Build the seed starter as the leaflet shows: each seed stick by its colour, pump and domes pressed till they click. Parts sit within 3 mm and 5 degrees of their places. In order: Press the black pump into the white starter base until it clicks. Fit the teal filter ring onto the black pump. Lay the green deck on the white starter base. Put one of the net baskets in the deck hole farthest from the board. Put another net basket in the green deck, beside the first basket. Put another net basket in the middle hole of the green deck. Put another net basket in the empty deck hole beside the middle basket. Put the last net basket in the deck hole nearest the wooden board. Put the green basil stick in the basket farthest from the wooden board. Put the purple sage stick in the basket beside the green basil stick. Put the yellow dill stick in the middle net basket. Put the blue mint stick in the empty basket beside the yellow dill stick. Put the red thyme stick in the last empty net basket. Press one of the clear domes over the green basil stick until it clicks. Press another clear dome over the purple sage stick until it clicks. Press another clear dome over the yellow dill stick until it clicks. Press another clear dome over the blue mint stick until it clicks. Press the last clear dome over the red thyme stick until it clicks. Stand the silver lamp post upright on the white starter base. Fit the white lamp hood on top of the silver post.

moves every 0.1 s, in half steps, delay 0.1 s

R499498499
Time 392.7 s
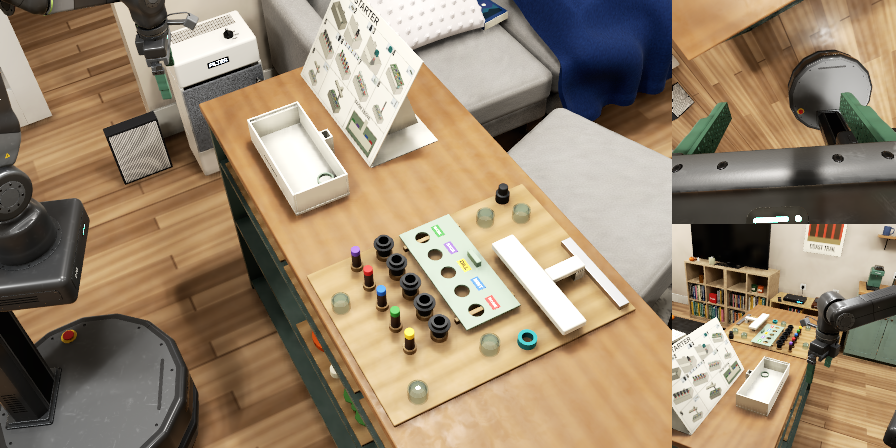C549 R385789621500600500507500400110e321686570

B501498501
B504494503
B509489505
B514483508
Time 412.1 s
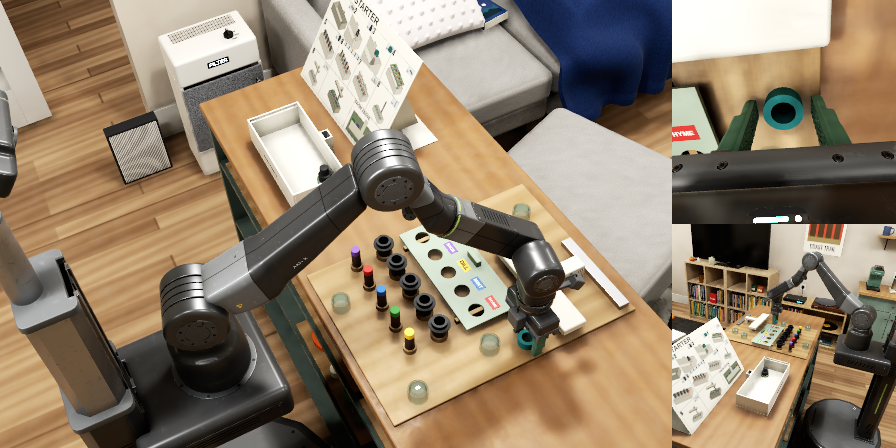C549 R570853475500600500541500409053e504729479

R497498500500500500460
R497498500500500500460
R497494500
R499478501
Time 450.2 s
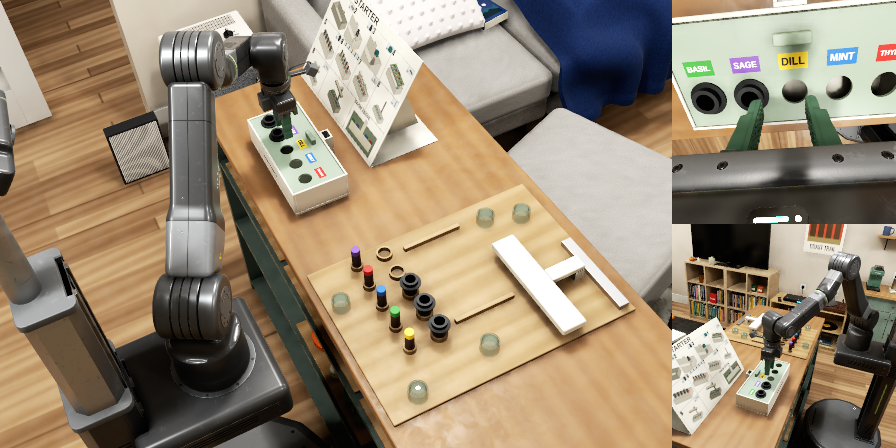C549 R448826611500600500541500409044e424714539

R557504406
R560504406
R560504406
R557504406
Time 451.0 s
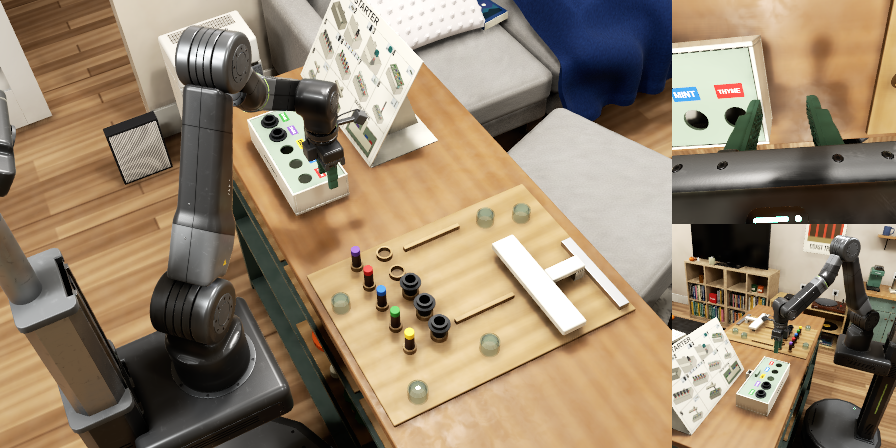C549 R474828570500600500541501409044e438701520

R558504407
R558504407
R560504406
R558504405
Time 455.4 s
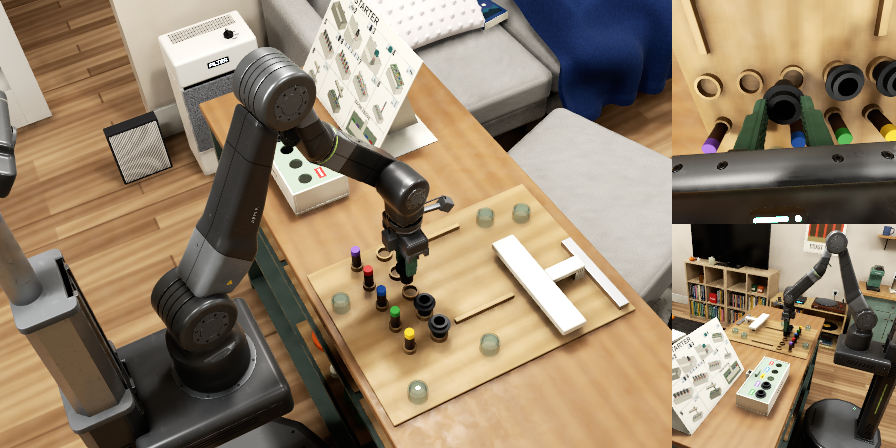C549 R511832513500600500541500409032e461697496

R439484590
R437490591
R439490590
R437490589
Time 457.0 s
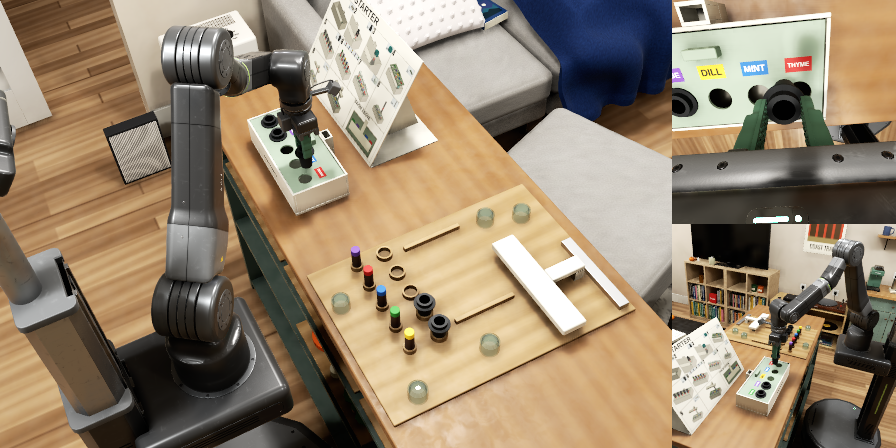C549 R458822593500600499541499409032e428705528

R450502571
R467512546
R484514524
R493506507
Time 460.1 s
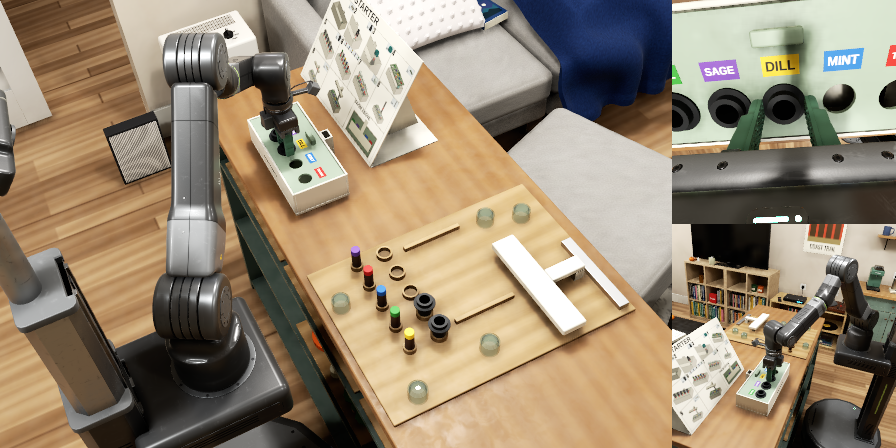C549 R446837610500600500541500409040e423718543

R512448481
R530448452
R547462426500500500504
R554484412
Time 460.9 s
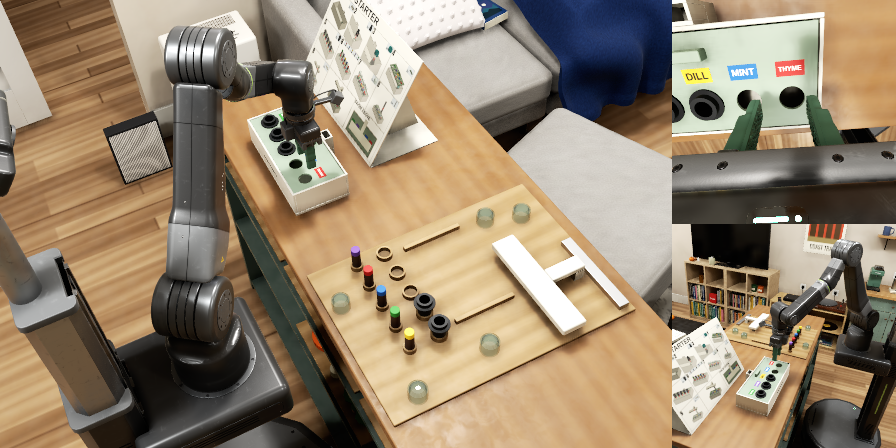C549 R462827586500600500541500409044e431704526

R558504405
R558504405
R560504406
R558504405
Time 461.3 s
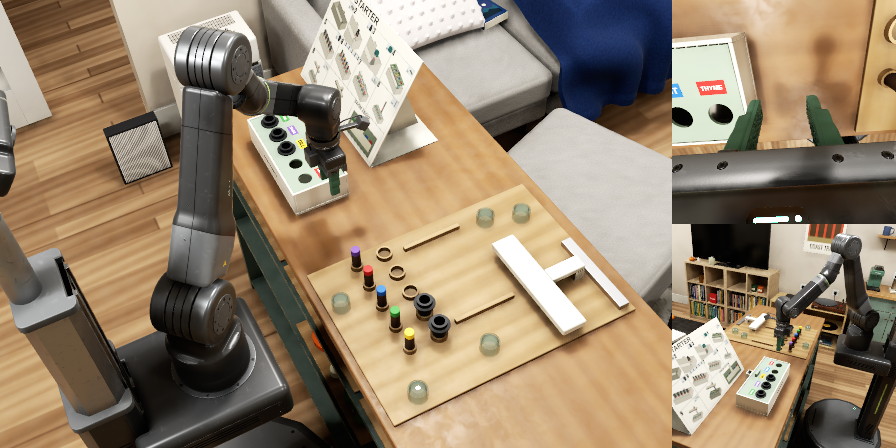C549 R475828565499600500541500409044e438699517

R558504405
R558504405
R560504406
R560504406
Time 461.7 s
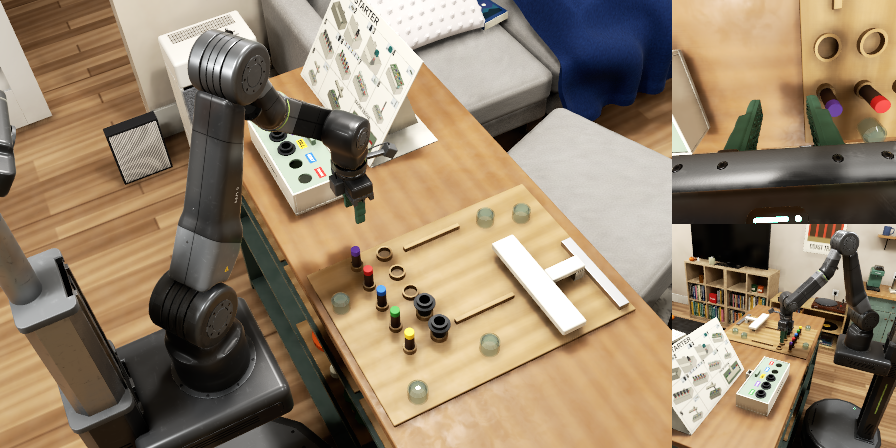C549 R488829544499600500541500409044e446696508

R558506405
R558506405
R560504406
R558504407
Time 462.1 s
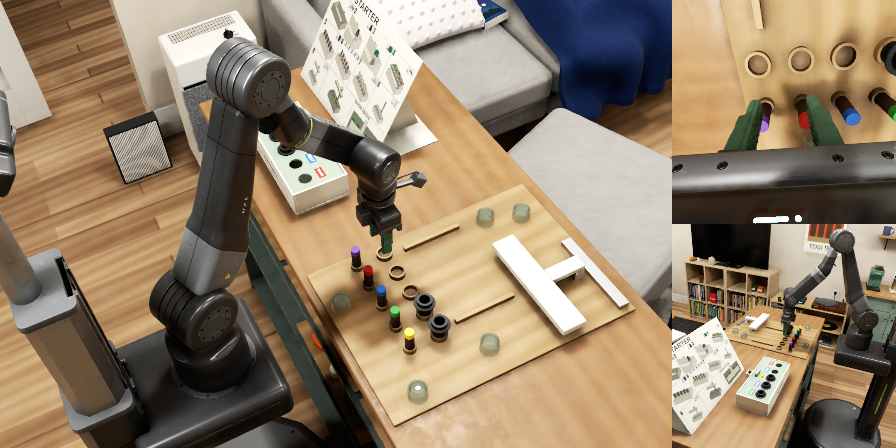C549 R501830523499600500541501409044e454696500

R558506407
R558510407
R549514423
R531520450
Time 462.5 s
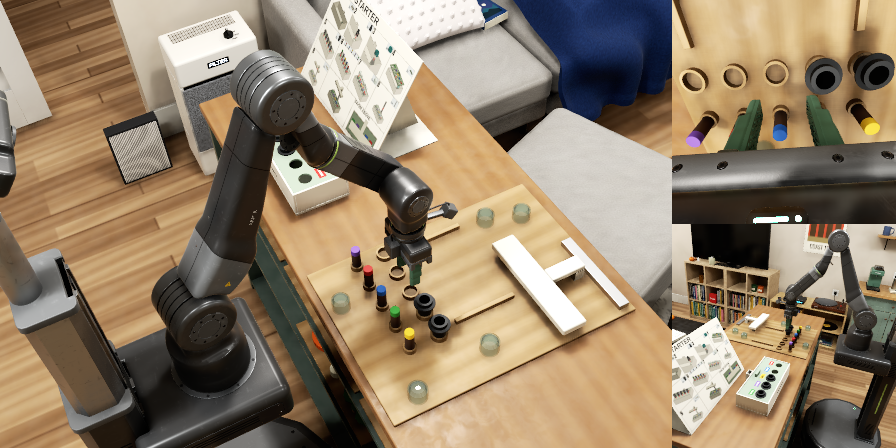C549 R514832503499600500541501409044e464697491

R515518474
R505508491
hold
hold
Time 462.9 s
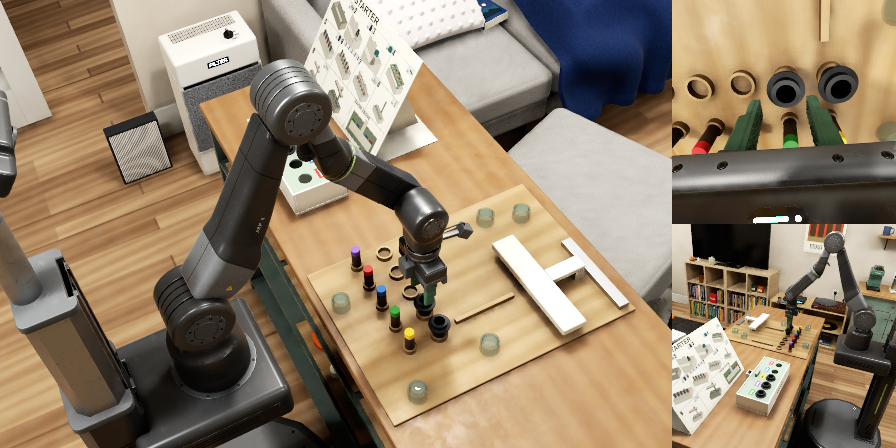C549 R519836496499600500541500409044e469699489

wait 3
R497500500
hold
hold
R497498500
hold
R499500499
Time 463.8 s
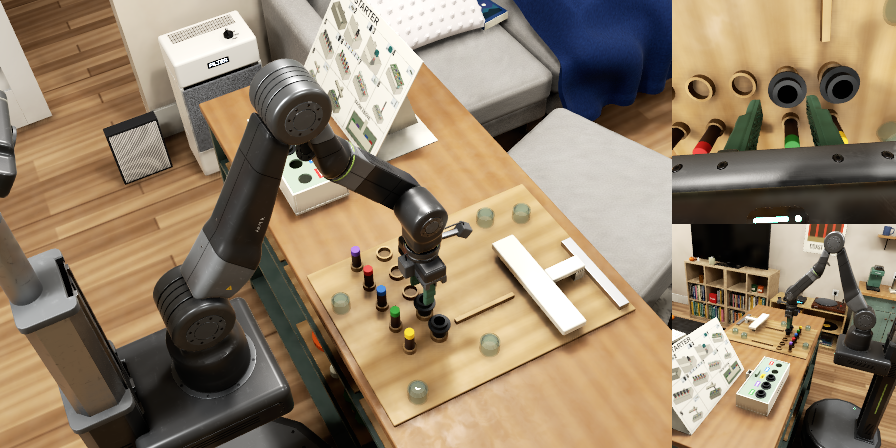C549 R519836496500600500541500409044e469699489

R503508497
R507518495501500499500
R504524496
R500524497
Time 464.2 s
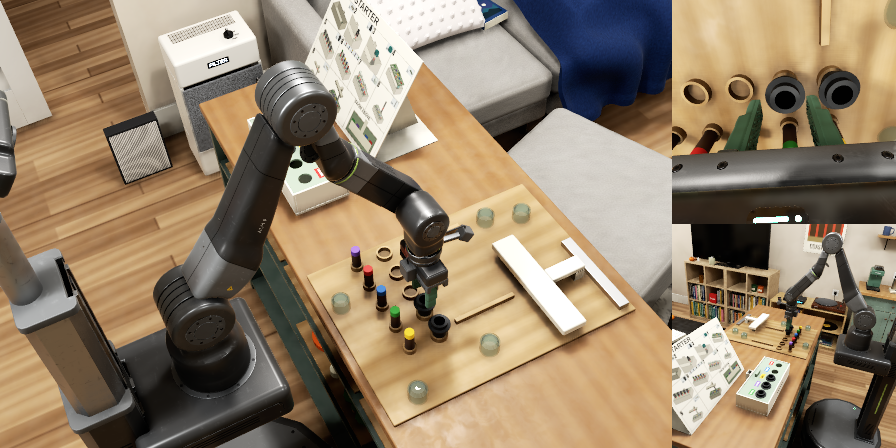C549 R520839496500600500541500409044e471701489

R499520499
R500514500
R499508499
R497502500
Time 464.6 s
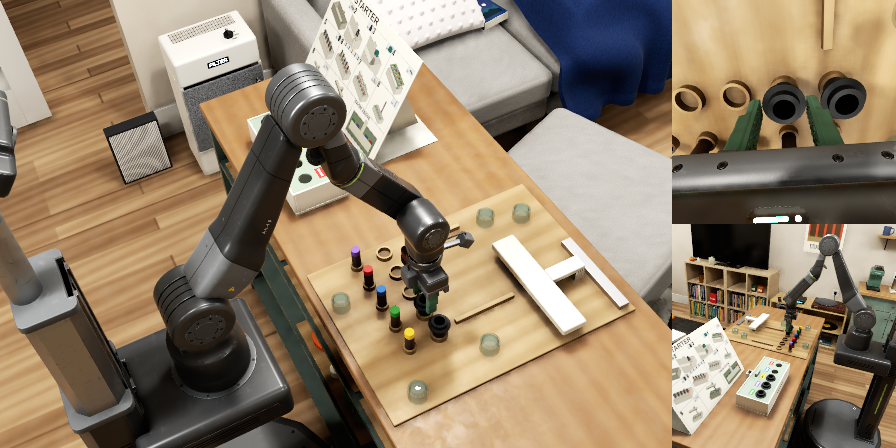C549 R520843496500600500541500409044e474703491

hold
R499498499500500500460
R499498499500500500460
R499498499500500500460
hold
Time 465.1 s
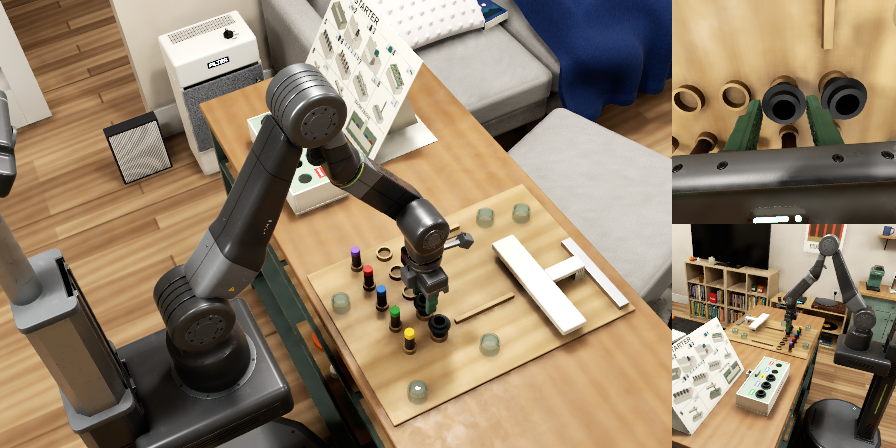C549 R520843495500600500541500409044e474704491

hold
R497500500500500500468
R497496500
R499472499
R496448504
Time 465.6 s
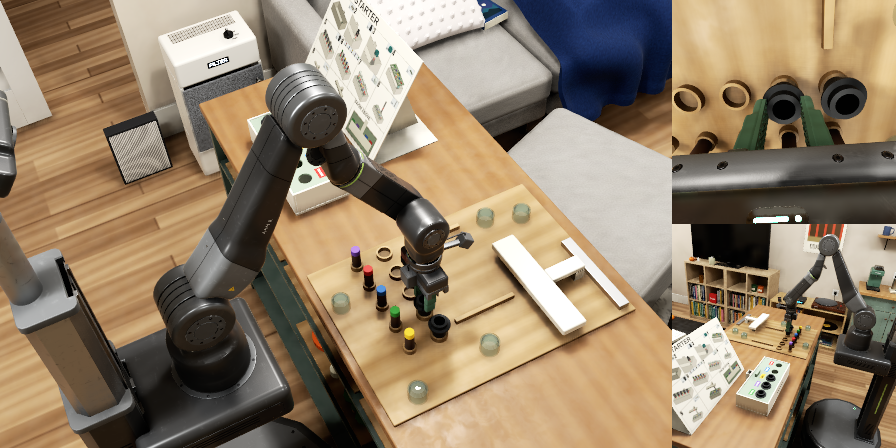C549 R520843495500600500541500409032e474703491

R479438530
R459444558
R448462577
R441478587
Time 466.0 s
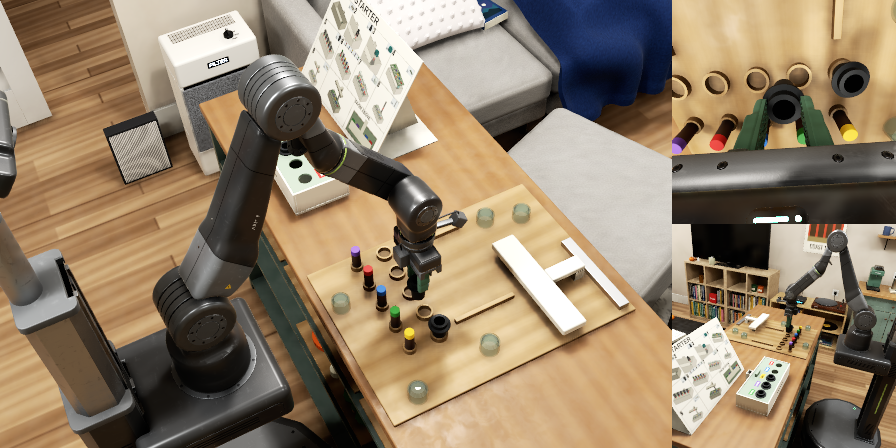C549 R516831502500600500541500409032e463697490

R437488591
R436490590
R436492590
R437492591
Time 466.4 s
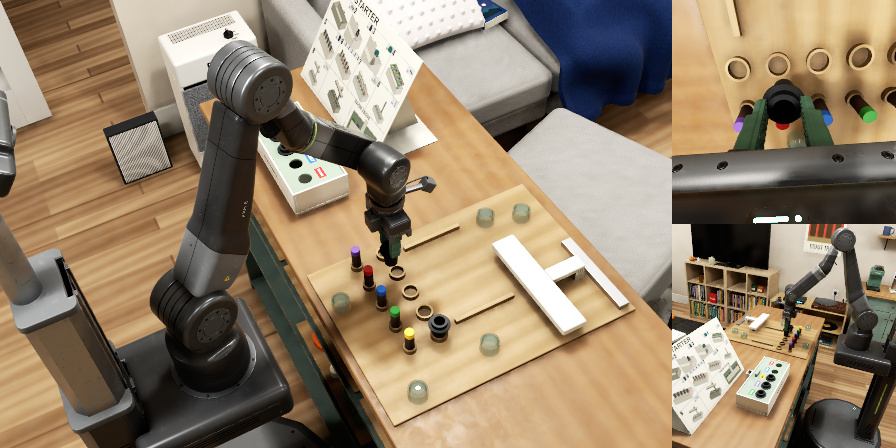C549 R503827522500600500541499409032e453694497

R439490590
R439490590
R437492591
R437492591
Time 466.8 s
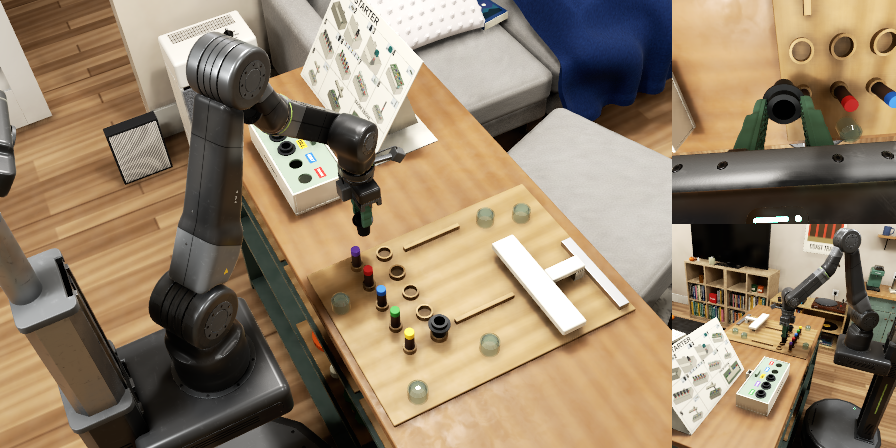C549 R489825542500600500541499409032e444694505

R439490590
R439490590
R439492590
R439492590
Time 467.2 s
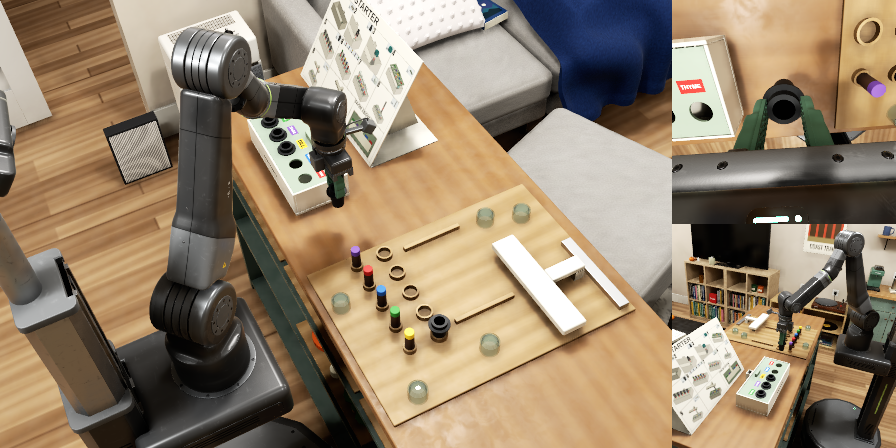C549 R475823563500600500541499409032e437697513

R439490590
R439490587
R439492587
R442498583
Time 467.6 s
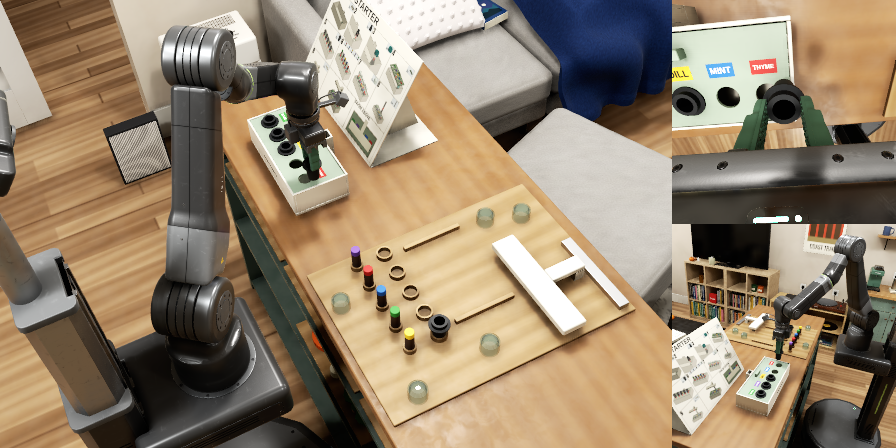C549 R462822583500600500541499409032e430701522

R458508562
R477514535
R490510515
hold
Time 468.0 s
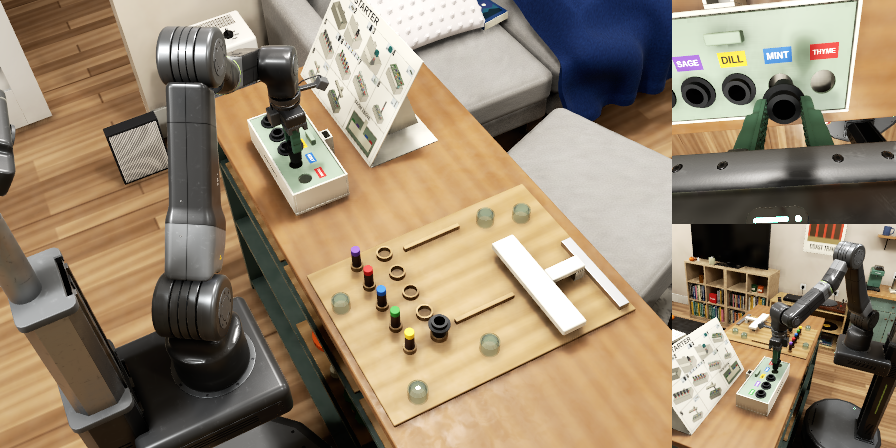C549 R452823597500600500541500409032e426706530

hold
hold
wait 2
R501498496
hold
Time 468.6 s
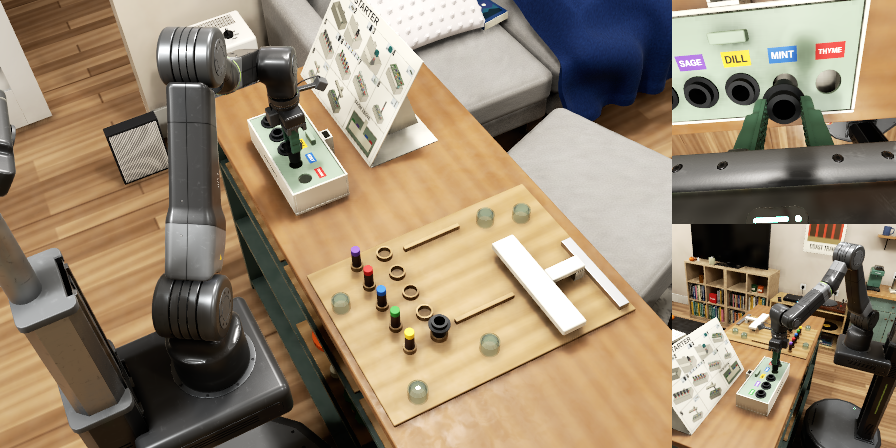C549 R452824598500600500541500409032e426707531

R501498496
hold
hold
R499506499
R499518499
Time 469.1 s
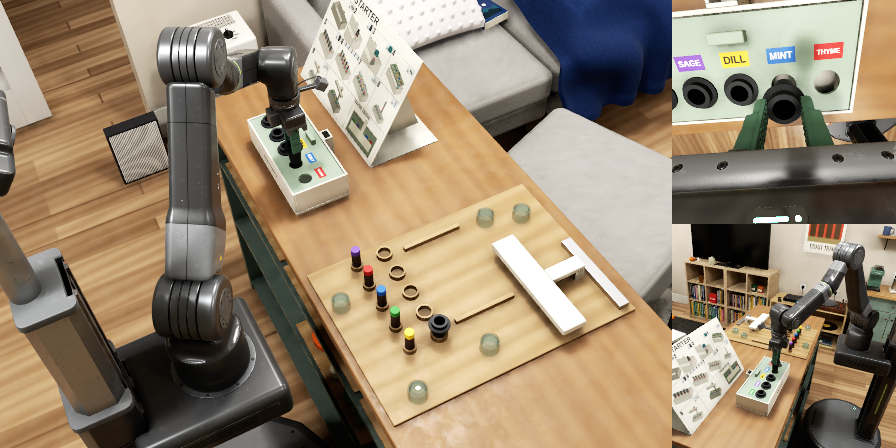C549 R452824597500600500541500409032e426706530

R500536497
R500550497
R500550497
R500538497
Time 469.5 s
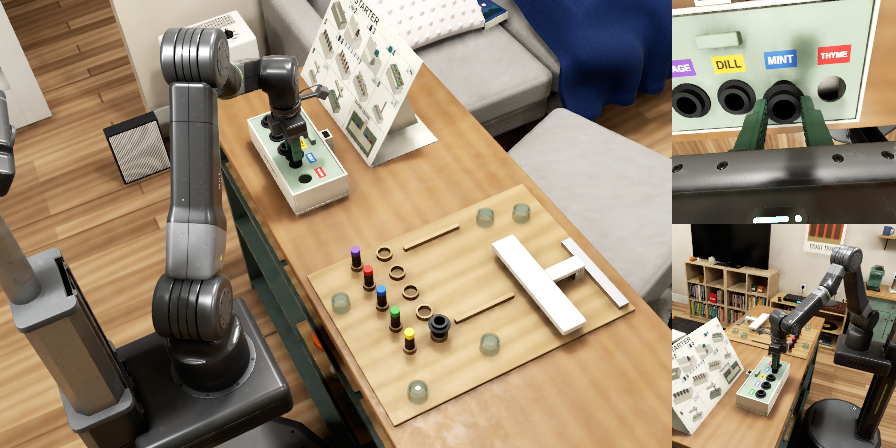C549 R452832597500600500541500409032e426710534

R500520497
hold
hold
R500500497500500500515
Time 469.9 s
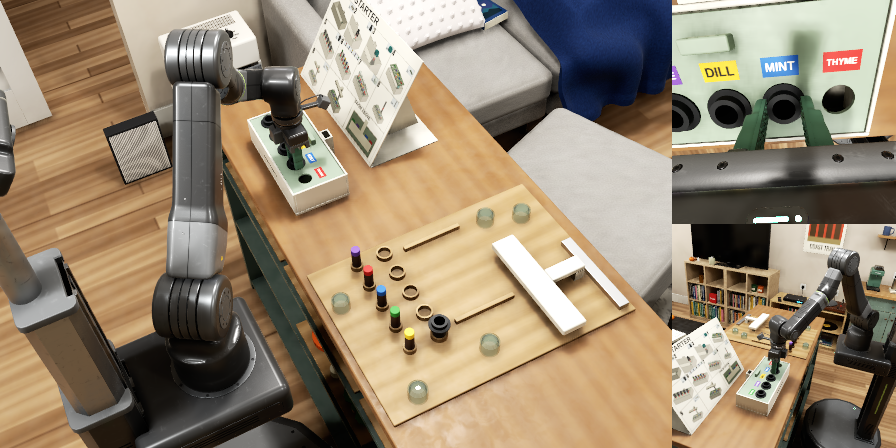C549 R452837597500600500541500409032e427712537

R500500497500500500508
hold
hold
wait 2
R499484499
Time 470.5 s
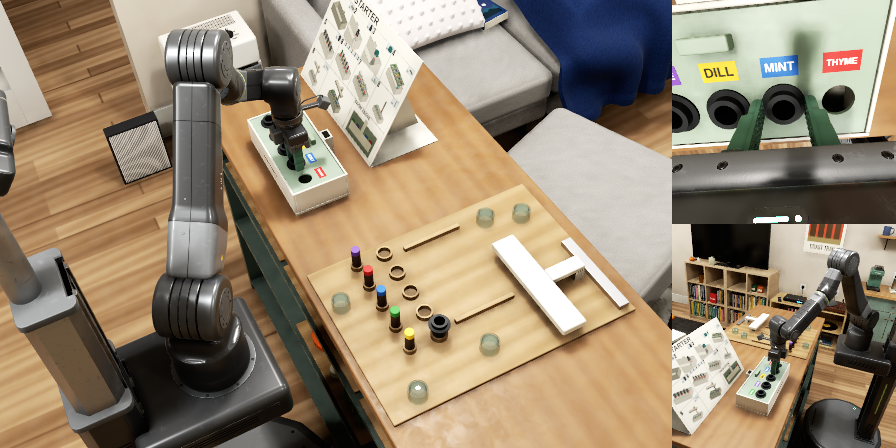C549 R452837597500600500541500409040e427712537

R499462499
R510450482500496500500
R529450456500490500500
R541462432500486500504
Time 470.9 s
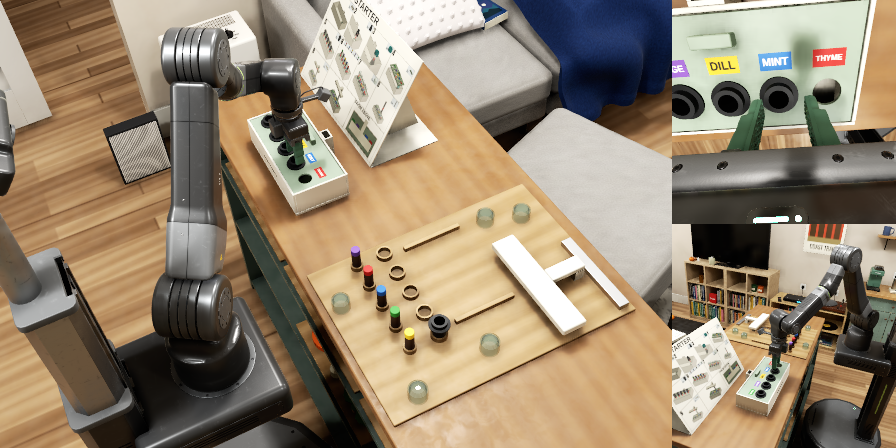C549 R454829595500600500543500410040e427709533

R549482418500484500500
R553498413500482500500
R554504412500480500500
R554504412500480500500
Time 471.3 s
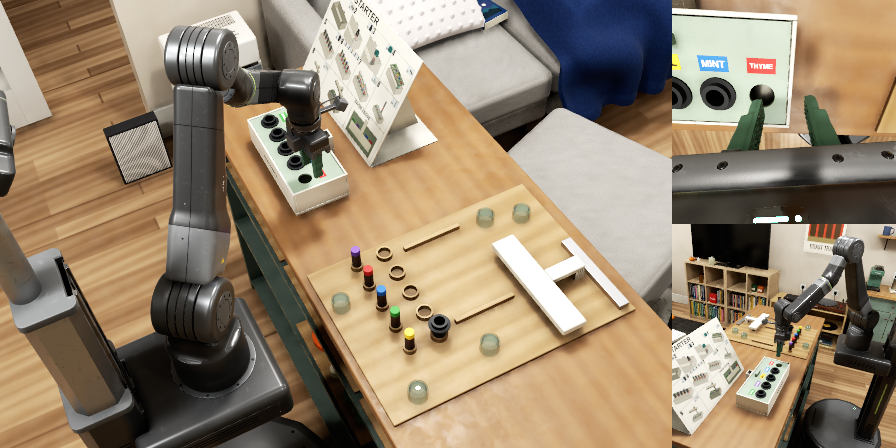C549 R465826577500600500555500416044e432701522

R554502412499482499500
R554504412499482499500
R554504412500480500500
R554504412500482500500
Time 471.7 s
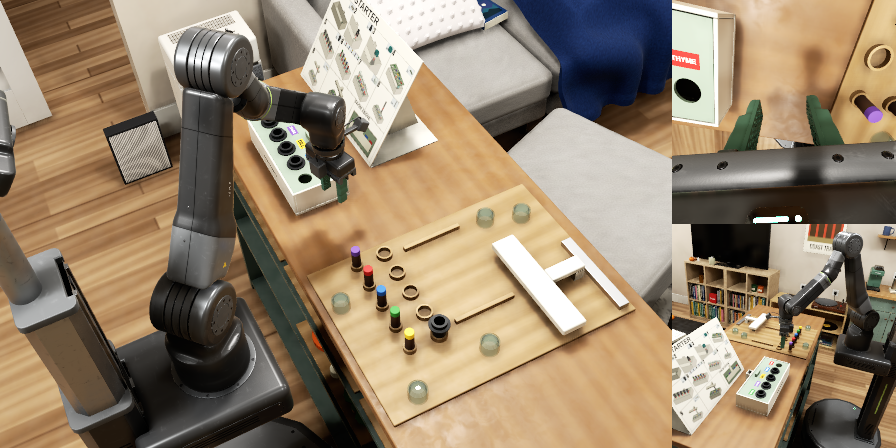C549 R477827558500600500566500425044e438697514

R554504412499482499500
R554504412499482499500
R554504412499482499500
R554504412500480497500
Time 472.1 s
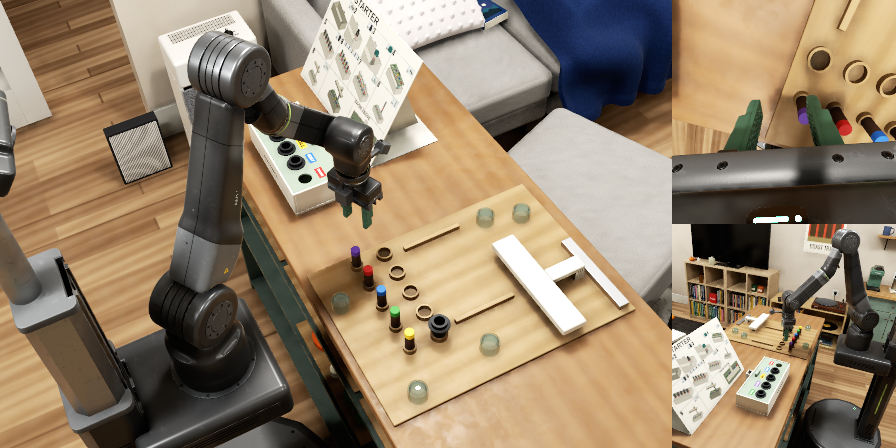C549 R490829539499600500576501435044e445695506

R554504412500480500500
R554504412500482500500
R554504412499482499500
R554504412499482499500
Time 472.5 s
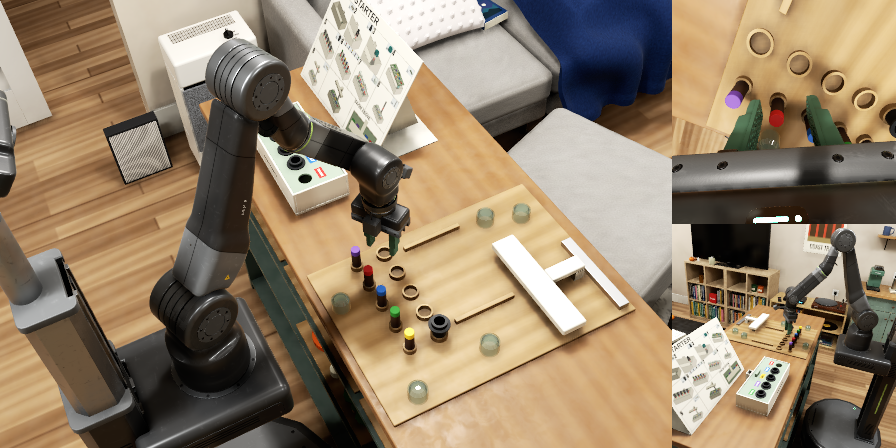C549 R502830519499600501585501447044e453695498

R554504412499482499500
R554504412499480499500
R553504413499480499500
R555506415499482499500
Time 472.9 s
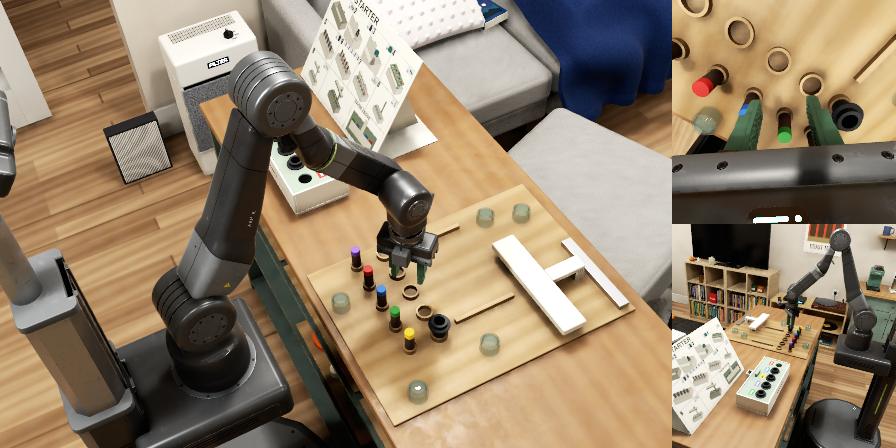C549 R514831500500600501592501461044e462696490

R553510416499482499500
R543514431499486499500
R527520457499492499500
R513518479499496499500
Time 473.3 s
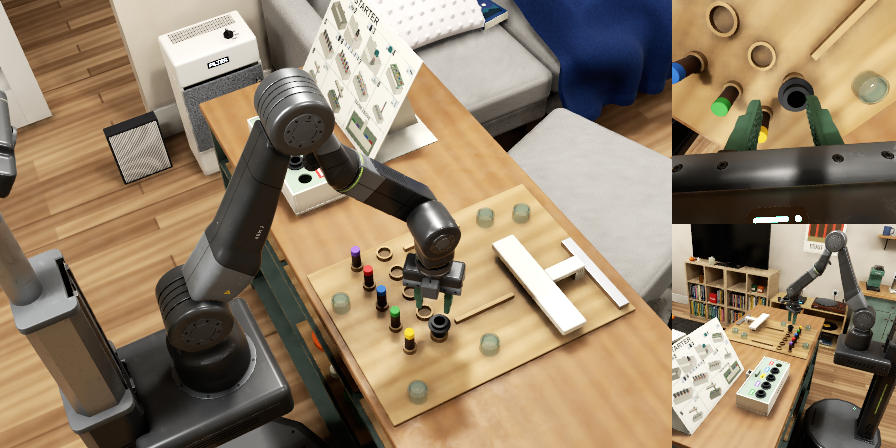C549 R524834484500600500596500472044e470699482

R504508493500498500500
hold
hold
hold
hold
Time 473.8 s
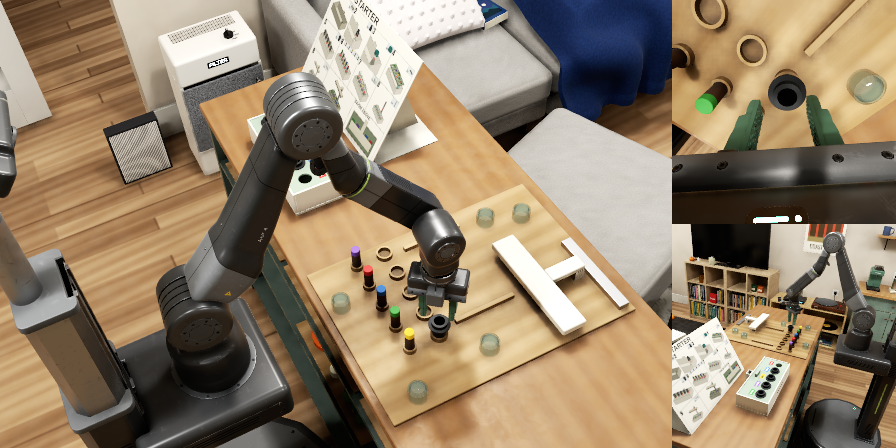C549 R526836482500600500596500473044e474700482

R497498500
R496498502
hold
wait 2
R501508499
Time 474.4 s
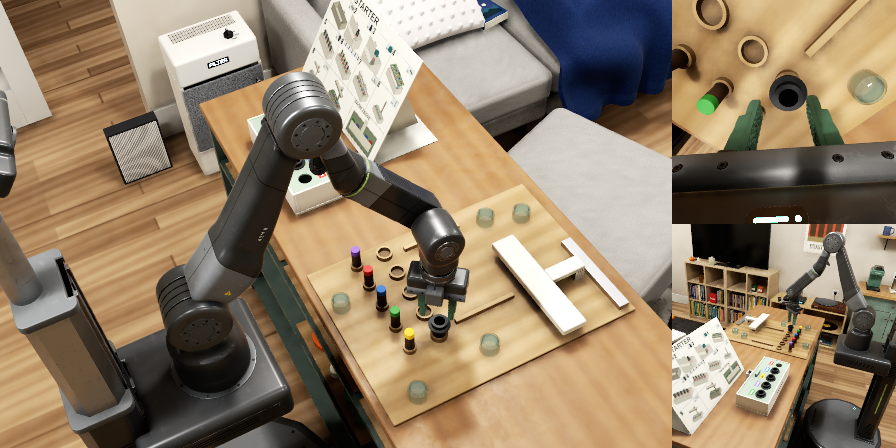C549 R525836482500600500596500473044e473700482

R505518497
R505524497
R500526497
R496522499
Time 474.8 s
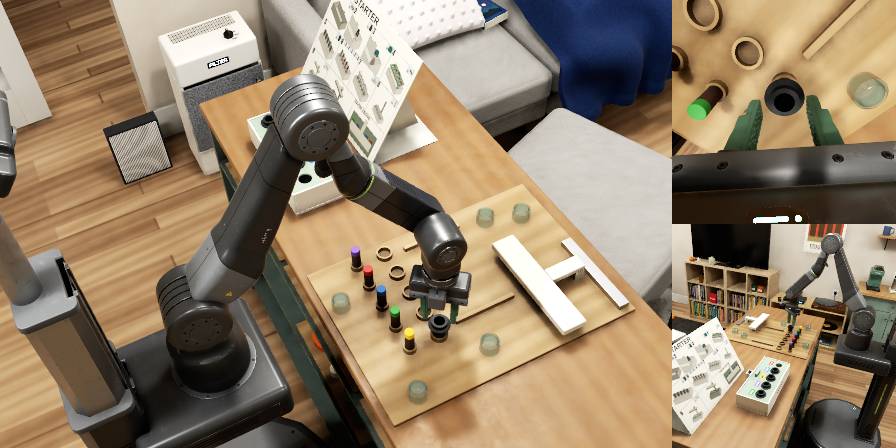C549 R527839482500600500596500473044e476702482

R497514500
R500506500
R499502499
hold
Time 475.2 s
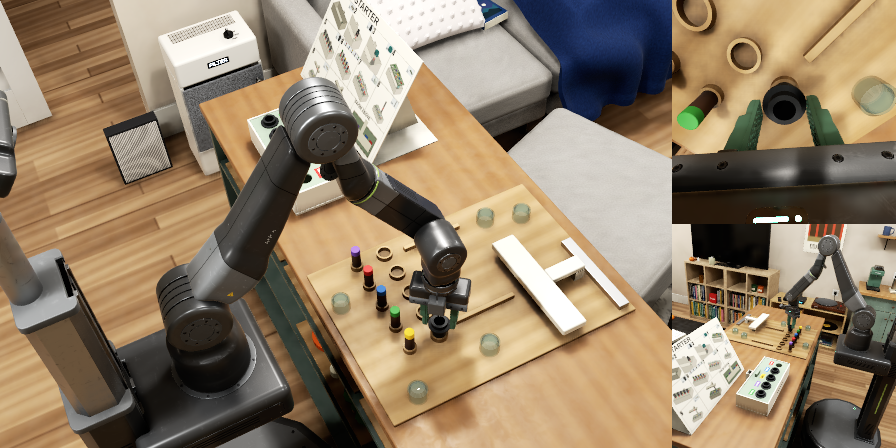C549 R526843482500600500596500473044e479705483

R497498500500500500460
R499498501500500500460
R499498501499500499460
hold
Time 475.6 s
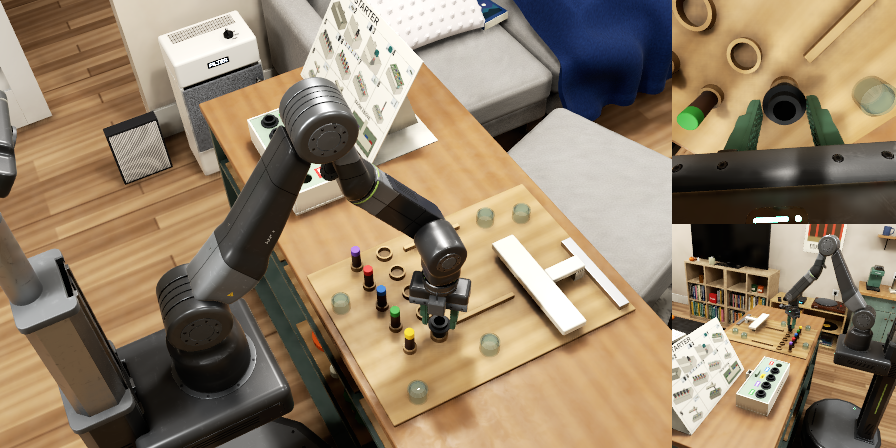C549 R526843482500600500596500473044e479705483

R499498499
R499498499500500500490
R499494499500500500490
R499472499501500499490
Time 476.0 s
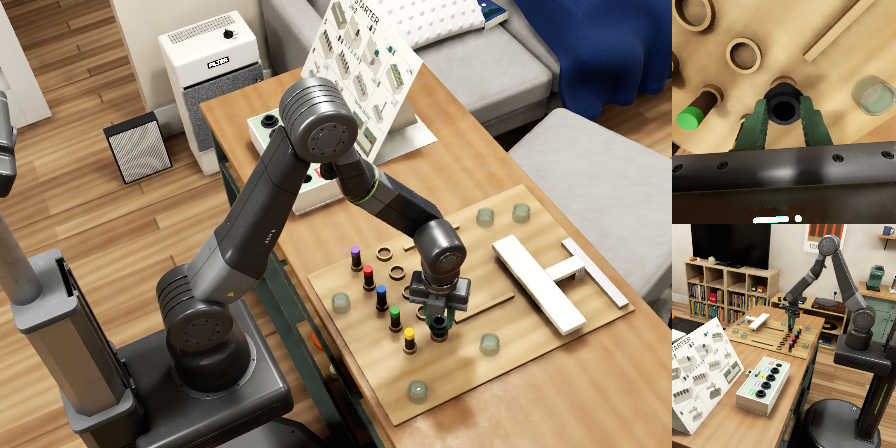C549 R526843482500600500596500473031e479704483

R496448504
R479440527500500500500
R462446552
R450462571
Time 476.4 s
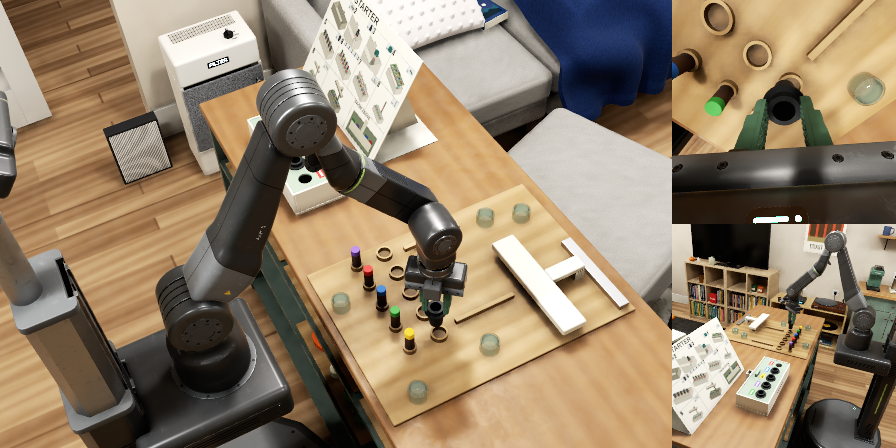C549 R524832486501600500596499473031e471699482

R445480580
R444488584
R441490584
R441492584
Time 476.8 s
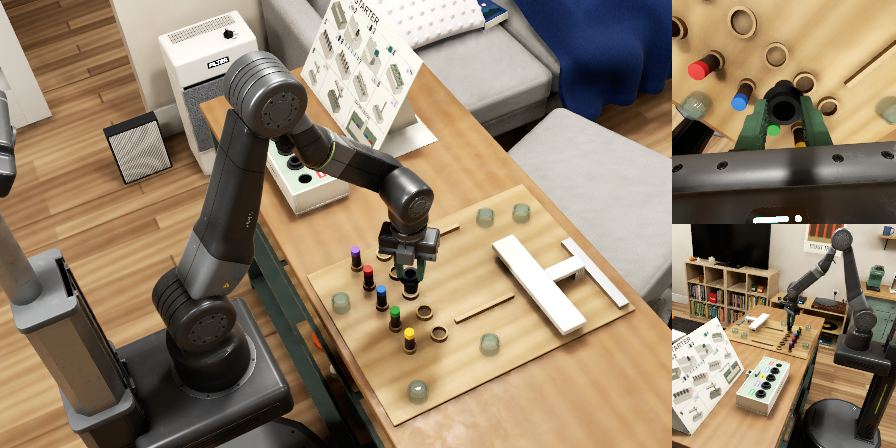C549 R512828504501600499596499473031e460695489

R441492584
R442492583
R442492583
R443492586
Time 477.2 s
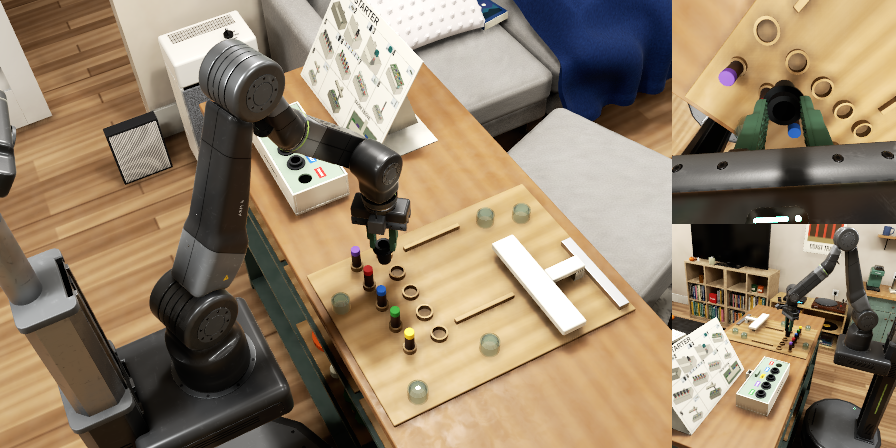C549 R499826522501600499596499473031e451693496

R441490584
R442492583
R444492584
R444492584
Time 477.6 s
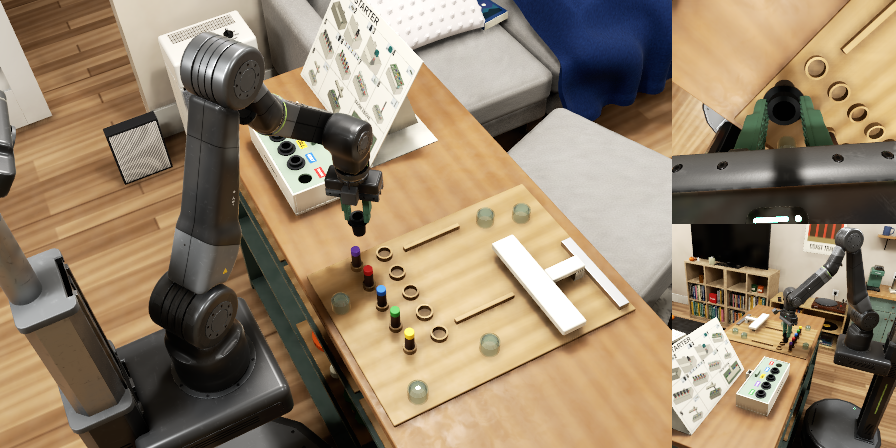C549 R487824541501600499596499473031e443693503

R444490584
R442490583
R442492583
R442492583501500501500
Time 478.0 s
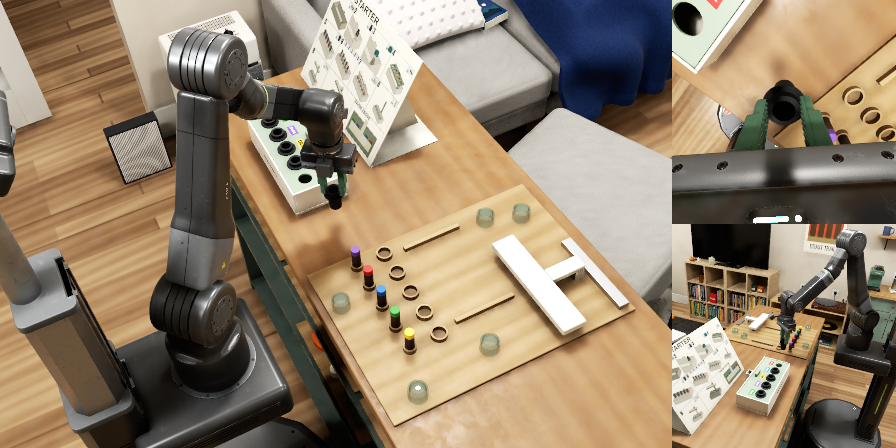C549 R474823560501600499596499473031e437695510

R442492583
R445494580
R449498575
R463508553
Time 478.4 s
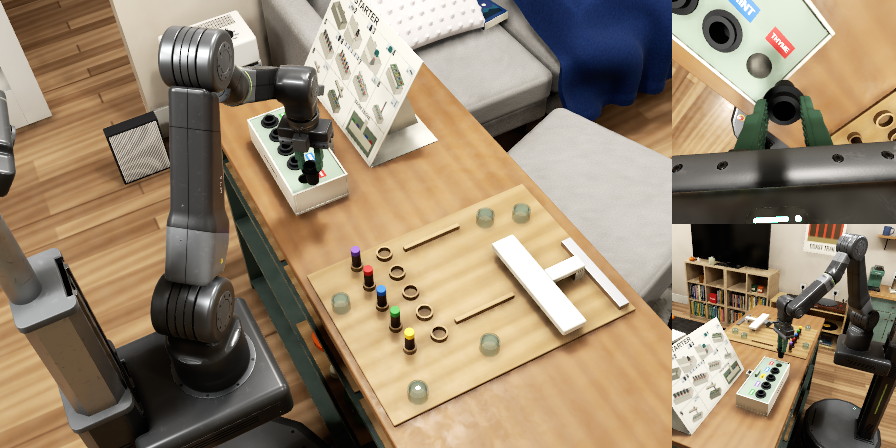C549 R462821579501600499596499473031e431698518

R479516530
R491510510
R497502500
hold
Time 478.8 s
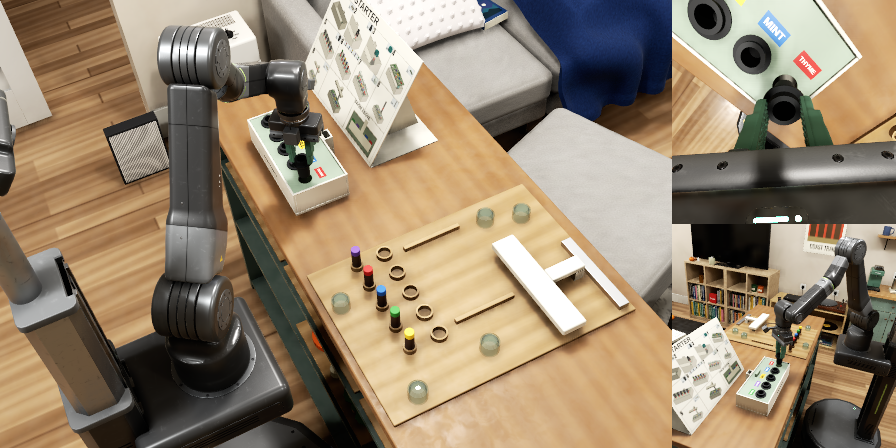C549 R458824585500600500596500473031e428702524

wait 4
R501498496
hold
hold
hold
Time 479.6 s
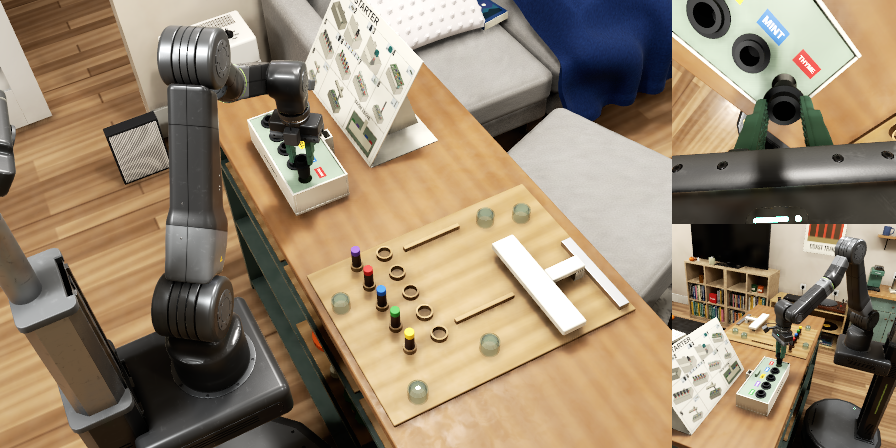C549 R458824585500600500596500473031e428702524

R501506499
R501518499
R500538497
R500552497
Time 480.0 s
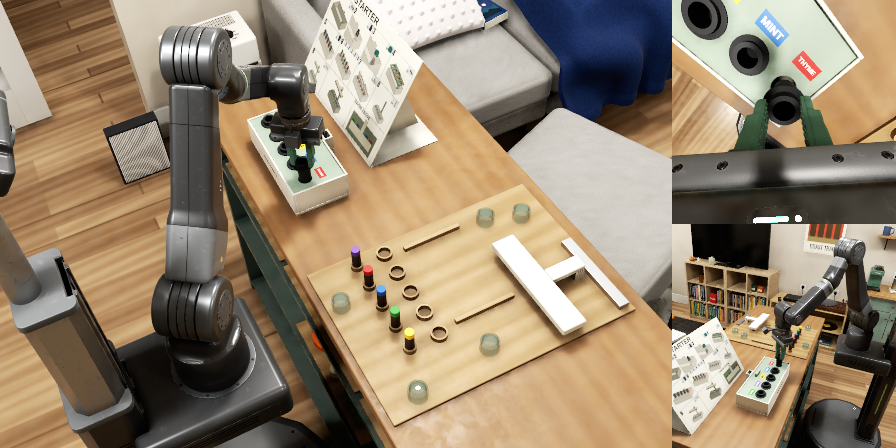C549 R458827585500600500596500473031e429703525

R501548499
R501536499
R500520497
hold
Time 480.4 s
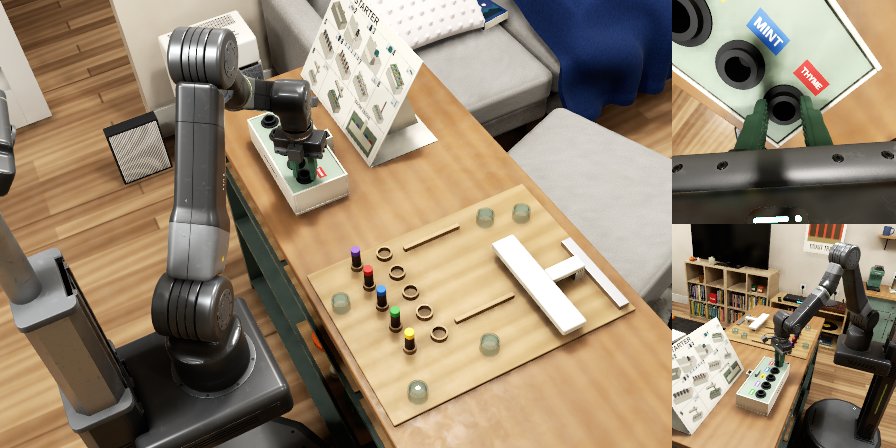C549 R458837585500600500596500473031e430707531

hold
R499500499500500500514
R499500499500500500509
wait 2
R500498497
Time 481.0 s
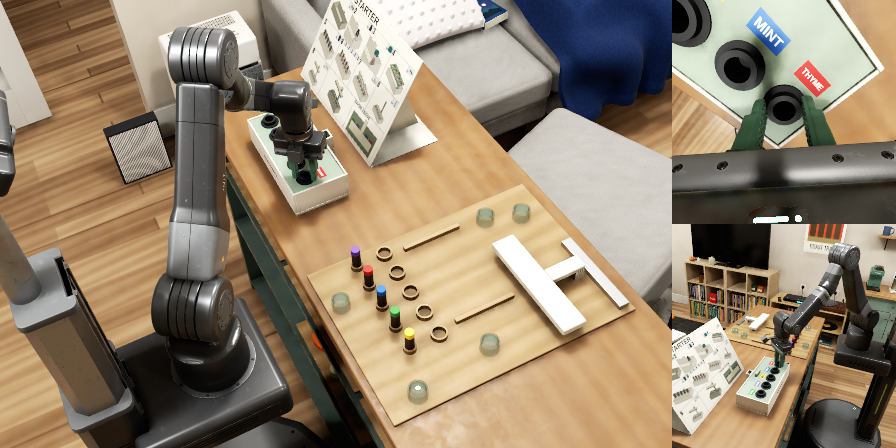C549 R458837585500600500596500473045e430708531

hold
R500486497
R500464497
R507450480500504500500
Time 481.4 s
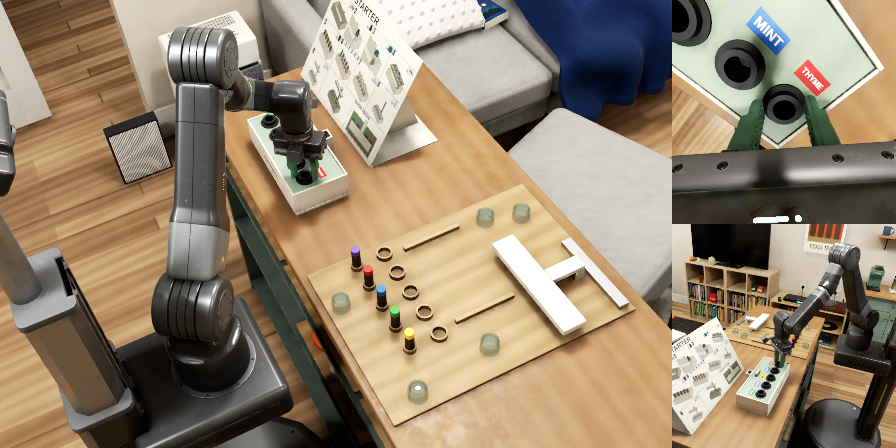C549 R458836585500600500596500473040e430707531

R521448449500512500500
R535462424500520500494
R543482410500524500500
R545496404500524500500
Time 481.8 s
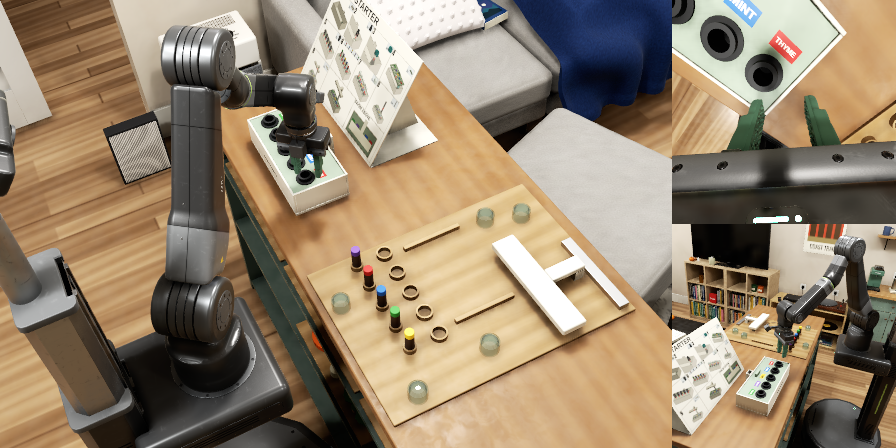C549 R463826575500600500594500465040e431700520

R545502401500524500500
R545504401500524500500
R545504401499526499500
R545502401499526499500
